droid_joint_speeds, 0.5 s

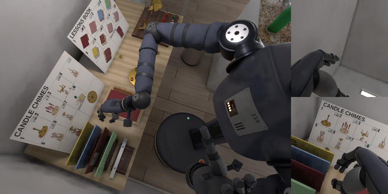R joints 56 41 -81 114 12 -80 112, 559 -132 171, 31 24 -92, 86 -49 16, 21, tips 15 29 124, 23 65 126, 6 64 125, -10 41 66, -21 39 60. L joints 8 7 -24 140 14 25 51, 319 83 620, 16 -70 70, -3 -71 -70, 96, tips 15 12 123, 21 -106 124, 4 -106 125, -13 -107 122, -28 -104 102. Torso joints 792. Camera 462 65 898, -12 -35 -93, -98 20 6

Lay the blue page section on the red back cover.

[0.09, -0.50, 0.11, -0.71, 0.00, 0.23, 0.05, 0.78, 0.000, 0.000, 0.000, 0.000, 0.000, 0.000, 0.000, 0.000, 0.000, 0.000, -0.002, 0.000, 0.000, 0.000, 0.000, -0.01, 0.01, 0.00, 0.00, 0.00, 0.01, 0.00, 0.00, 0.000, 0.000, 0.000, 0.000, 0.000, 0.000, 0.000, 0.000, 0.000, 0.000, 0.000, 0.000, 0.000, 0.000, 0.000, 0.003]
